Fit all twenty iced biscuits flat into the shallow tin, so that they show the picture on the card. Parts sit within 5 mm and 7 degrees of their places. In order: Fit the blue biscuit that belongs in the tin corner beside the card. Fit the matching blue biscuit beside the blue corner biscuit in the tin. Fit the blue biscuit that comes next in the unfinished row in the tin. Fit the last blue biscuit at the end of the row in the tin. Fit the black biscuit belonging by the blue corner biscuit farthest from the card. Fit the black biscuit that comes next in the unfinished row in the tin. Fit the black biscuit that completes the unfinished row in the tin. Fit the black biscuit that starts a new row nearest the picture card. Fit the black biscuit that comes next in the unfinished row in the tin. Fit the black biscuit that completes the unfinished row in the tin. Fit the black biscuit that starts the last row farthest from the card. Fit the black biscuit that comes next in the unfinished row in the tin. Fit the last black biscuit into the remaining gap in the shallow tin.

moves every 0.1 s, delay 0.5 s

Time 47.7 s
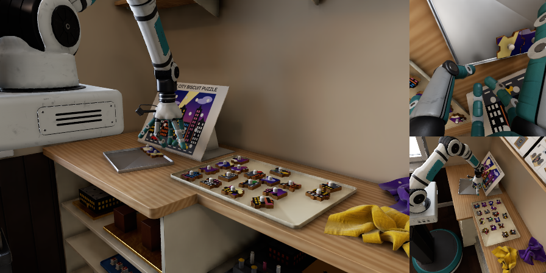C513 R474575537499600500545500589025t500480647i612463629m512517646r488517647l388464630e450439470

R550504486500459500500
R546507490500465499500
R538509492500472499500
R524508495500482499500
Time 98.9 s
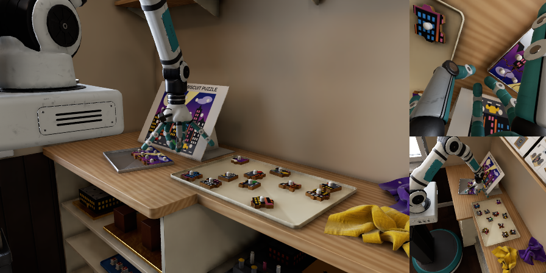C513 R481574523500600500462500592025t500480646i613464629m512516647r488516646l388464629e456432463

R560505519501458499500
R552507521500464499500
R539508519500473499500
R522507512501484500500
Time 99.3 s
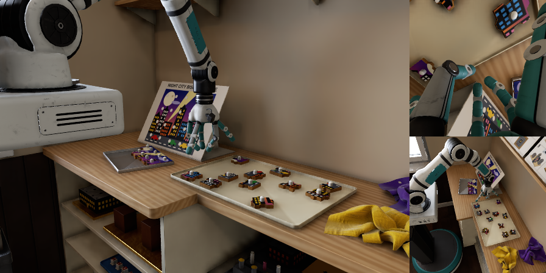C513 R505574525499600499415500552025t500480646i613464629m512516647r488516646l388464629e467440463

R510505505501493500500
R503502501501498499500
hold
hold
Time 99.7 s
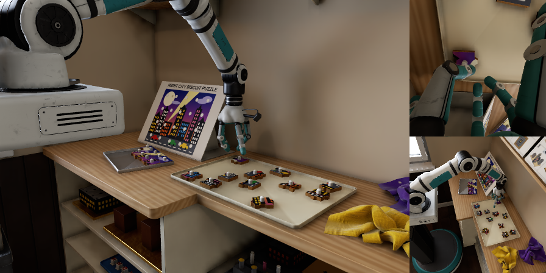C513 R528578534500600499400500501025t500480646i613464629m512516647r488516646l388464629e478457466

hold
R500502499
R500505499t500501500m499499500r501499500
R500510499t500502499m499498499r501499499
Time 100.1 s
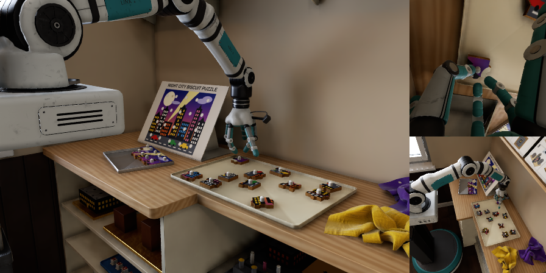C513 R530579536500600500400500494025t500480646i613464629m512516647r488516646l388464629e479461467

R500513498t500505498i498500502m497496498r503496498l503501503
R500510498t500502500i500499500m498498500r501498500l499500500
R500504499t500503501m498497501r503496501
R500501499m498498501r501498501
Rt500504500i501500499m497496500r503497500
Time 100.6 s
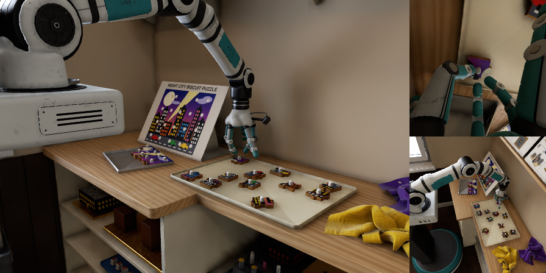C513 R531581536500600500400500494024t500480646i613464629m512516647r488516646l388464629e479463467

Rt500505500m497496500r503496500
R499498499t500502499m499498499r501499499
R499495499t500505497i499500501m497495497r503496497l502500502
R499490498t500509494i496501503m494492494r505493495l506501505
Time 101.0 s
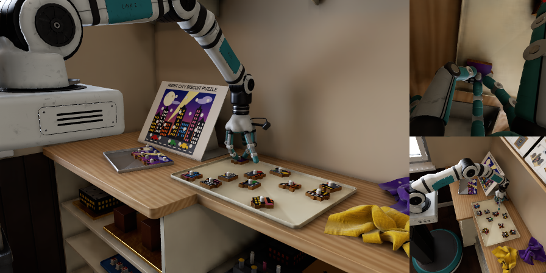C513 R531585536500600500400500494017t500484646i612463630m510513647r490513646l387464629e480466468

R497484496500502500500t500510494i493502506r506492495l506502505
R491480493500505500500i494502505l506502505
R478479485500514500500i494502505m494493495r505494496l506502505
R464481476500524500500i494502504l506502505
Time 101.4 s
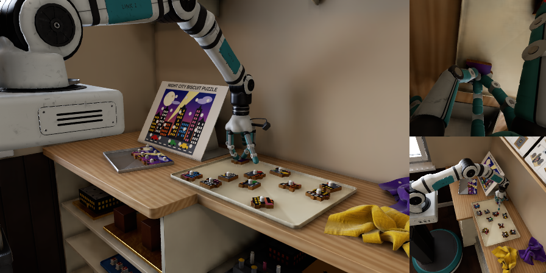C513 R531585536500600500400500494010t500487646i611464631m508510647r492511646l387464629e480465468

R451487470500534500500i495502503l506502504
R442493468500541501500i497501502l506502504
R441496472500543501500i495502503l505502503
R444498478499543501500i494502504l506502504
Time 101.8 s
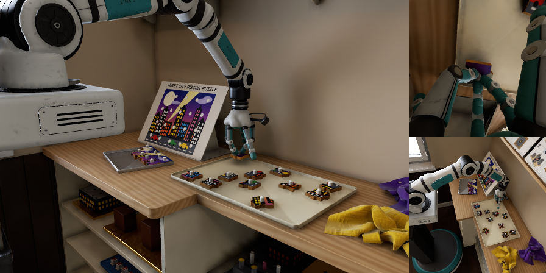C513 R526577533500600500400500505007t500488645i604466637m507509646r493509645l394466635e477455466

R447499485499542501500
R450499490500542501500
R452499495500542500500
R454500501500542500500
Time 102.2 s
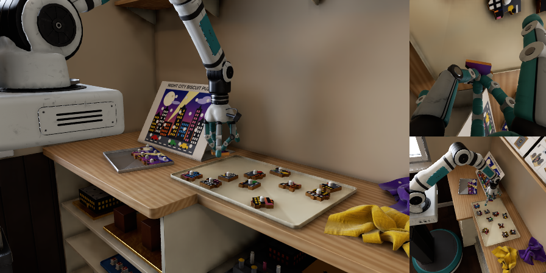C513 R505574522500600500415500552007t500489645i600468640m507509646r493509645l401468640e466436461

R456500506500541501500
R459501512500540501500
R461501518500541501500
R462500523500541501500
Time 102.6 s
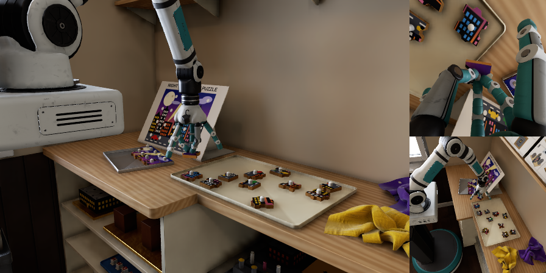C513 R483574516500600500463500593007t500489645i594469644m507509646r493509645l406470643e455429460

R463499529500542501500
R464498534501542500500
R466498540501542500500
R468497545501543500500
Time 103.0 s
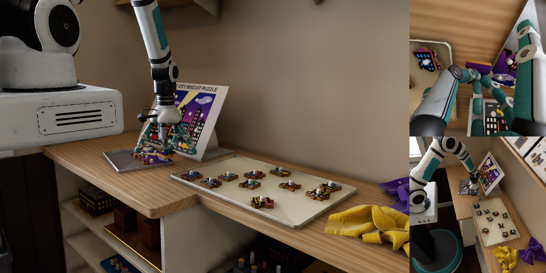C513 R464574520501600500524500597007t500489645i594470644m507509646r493509645l406470644e446429463

R471499551500543501500
R472501557501543501500
R477504556501539500500
R482507548501532500500
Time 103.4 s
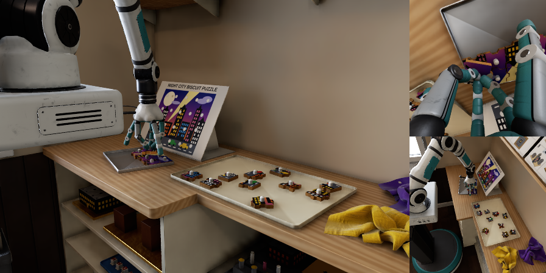C513 R447574534500600500577500563007t500489645i594470644m507509646r493509645l406470644e437434470

R490510532501521500500
R496512516501510500500
R499511505501504500500
R500509500
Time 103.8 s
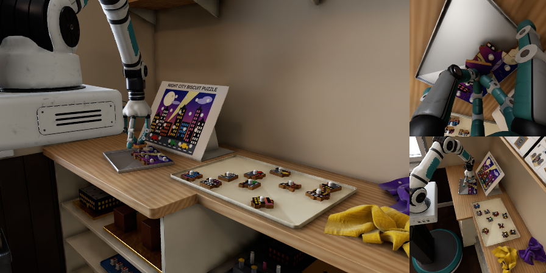C513 R434575557500600499600500504007t500489645i594470644m507509646r493509645l406470644e431450480

R500504499
hold
hold
hold
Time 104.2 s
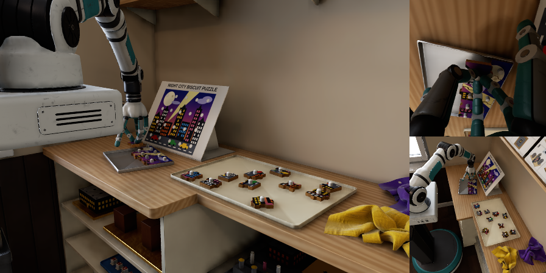C513 R430580570500600499597500477007t500489645i594470644m507509646r493509645l406470644e429462484

hold
R500499498501502500500
R500499498501503500500
R500500499
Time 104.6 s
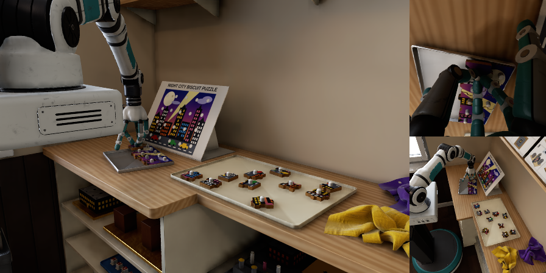C513 R430582570500600500597500476007t500489645i594470644m507509646r493509645l406470644e429463484

R500503498
R500504498
R500503498
R500503499
R500504499
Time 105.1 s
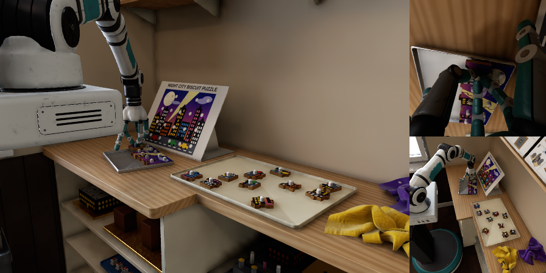C513 R430582570500600501597500474007t500489645i594470644m507509646r493509645l406470644e429463484

hold
R500500498
hold
hold
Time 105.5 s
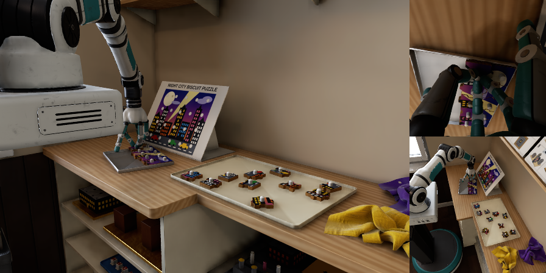C513 R430584570500600500597500474007t500489645i594470644m507509646r493509645l406470644e429464485

Rt500507496m495495496r504495496
Rt500502499m498498499r501498499
Rt500499500m500501500r500501500
R500500499
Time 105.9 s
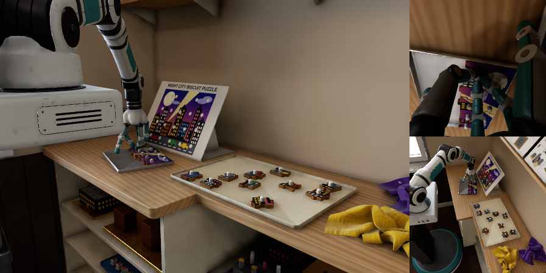C513 R430585570500600501597500474007t500489645i594470644m507509646r493509645l406470644e429465485

Rt500499500m501501500r500501500
R500499498r500501500
R500494498500501500500t500497500m502502500r498502500
R500489498t500494500i506498496m504505500r497505500l494498496
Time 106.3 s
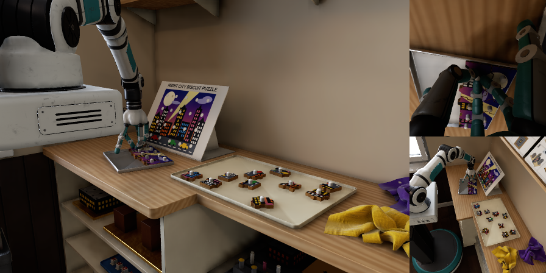C513 R430585570500600501597500474009t500487646i594470644m507510646r492510646l406470644e429465485

R501483496500500500500i511497493m504505500r497505500l490497493
R504480493t500496501i514495490r497504501l489496493
R514479484i512496490m501503501l489496492
R525481474i508497493l490497492
